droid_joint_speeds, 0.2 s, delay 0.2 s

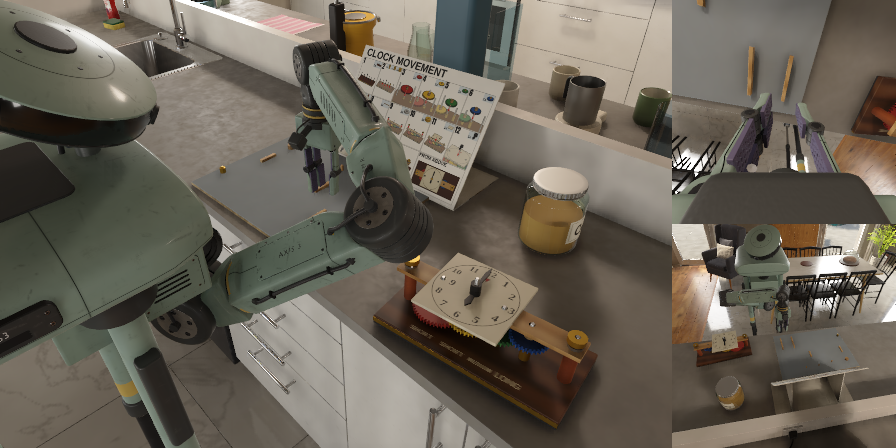R joints 56 117 -61 114 127 -103 57, 574 74 159, 0 -1 -100, 23 -97 0, 30. Torso joints 620. Base. Camera 25 -621 719, 51 62 -60, 75 -66 -5

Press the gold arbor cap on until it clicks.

[-0.89, -0.10, -0.27, -0.26, -0.23, 0.03, 0.62, 0.75, 0.010, 0.000, 0.000, 0.00]
